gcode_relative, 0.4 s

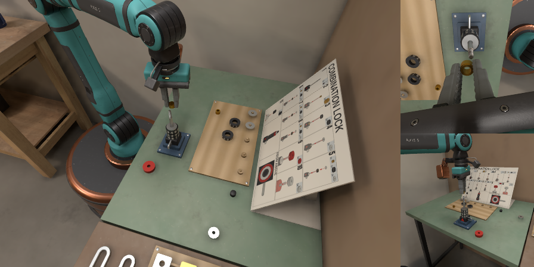R 354 -273 194, 0 1 -100, -99 13 0, 17. Camera 406 -769 655, 4 63 -78, 100 -6 0

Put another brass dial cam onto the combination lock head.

G91 G1 X-0.8 Y-1.6 Z-0.9 A0.0 B0.0 C0.0 S11.1
